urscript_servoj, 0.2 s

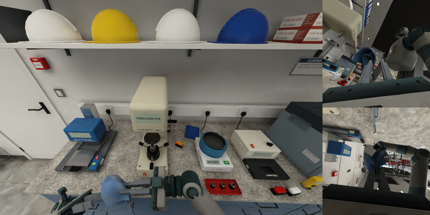R joints 5 13 -41 136 59 -63 148, 309 152 1150, 0 98 -22, -100 0 0, 12. L joints -18 15 21 95 145 -109 -47, 282 271 1108, 0 -82 58, -79 36 51, 30. Torso joints 915. Camera 141 4 1659, 83 2 -56, 3 -100 0
servoj([0.0883, 0.2228, -0.7144, 2.3786, 1.0370, -1.1082, 2.5866]) # right
rq_move(232) # right
servoj([-0.3174, 0.2696, 0.3633, 1.6606, 2.5365, -1.9055, -0.8154]) # left
rq_move(195) # left
set_torso([0.915])

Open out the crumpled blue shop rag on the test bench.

servoj([0.0300, 0.2341, -0.7107, 2.3083, 1.1694, -0.9555, 2.4131]) # right
rq_move(237) # right
servoj([-0.3180, 0.2430, 0.4086, 1.6464, 2.5161, -1.9554, -1.1310]) # left
